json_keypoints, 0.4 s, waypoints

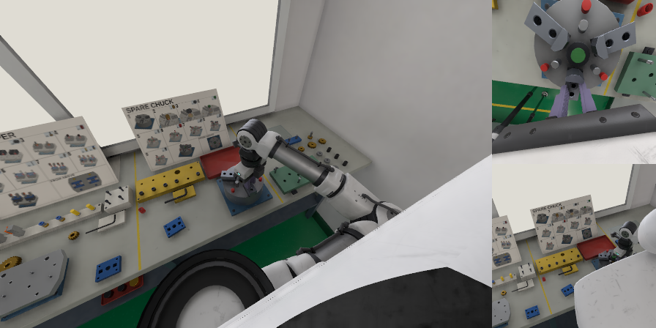R 548 -200 975, 0 1 -100, 38 -93 -1, 21. Base. Head -26 49. Camera 240 -34 1477, 60 -29 -75, -44 -90 0
{"arm": {"points": [548.2, -200.5, 1095.3, 540.4, -180.6, 975.5, 556.0, -218.9, 975.2]}, "base": [0.0, 0.0, 0.000], "head": [-0.450, 0.849]}

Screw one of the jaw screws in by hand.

{"arm": {"points": [548.4, -199.9, 1095.3, 544.5, -190.1, 975.3, 552.0, -209.0, 975.3]}, "base": [-0.1, 0.1, 0.000]}
